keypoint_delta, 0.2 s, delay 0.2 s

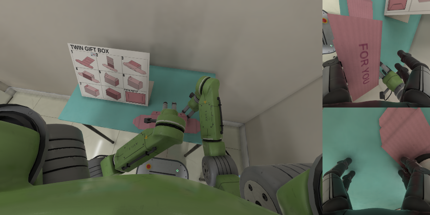R 178 678 329, -3 100 7, -77 2 -64, 113, tips 18 -64 147, 18 64 146, -18 64 147, -18 -64 147. L 34 555 236, 5 86 51, 7 -51 86, 98, tips 18 57 147, 18 -57 147, -18 -57 147, -18 57 147. Base. Camera 1516, 0 89 46, 100 0 0

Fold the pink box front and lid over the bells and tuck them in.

R499504498491497494514501512t500500500i500496501m500502500r500500500 L501504506498512494497503479t500502500i500497500m500498500r500503500 B500500500
